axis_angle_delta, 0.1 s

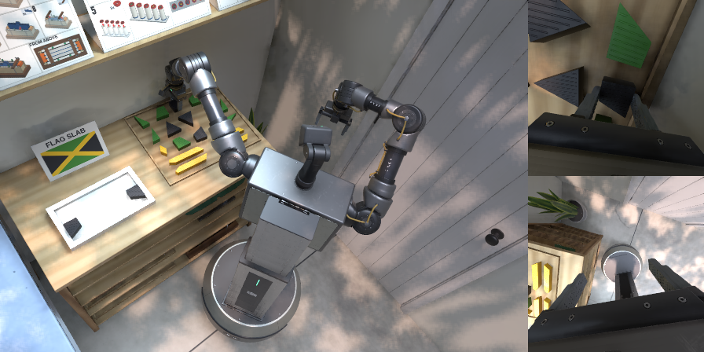R 457 -25 274, 0 0 -100, 0 -100 0, 110. L 425 689 46, 0 0 -100, 51 86 0, 54. Base. Camera -751 63 1574, 54 5 -84, 35 -92 17

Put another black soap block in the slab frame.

right position: -0.1 0.0 0.0; rotation: 0.62 -0.79 -0.03 0.1
left position: -0.1 0.1 2.7; rotation: 0.06 0.80 -0.59 0.1; gripper: 5.0
base: 0.0 0.0 0.0
